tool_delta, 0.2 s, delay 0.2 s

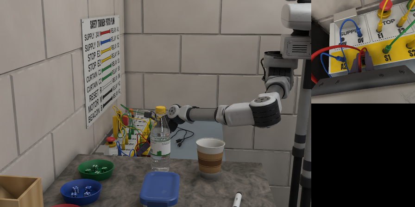R -65 580 1475, -67 74 9, 14 0 99, 12. Base. Camera 641, 0 25 97, 100 0 0

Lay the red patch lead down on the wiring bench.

R500500500500500500522 B500500500
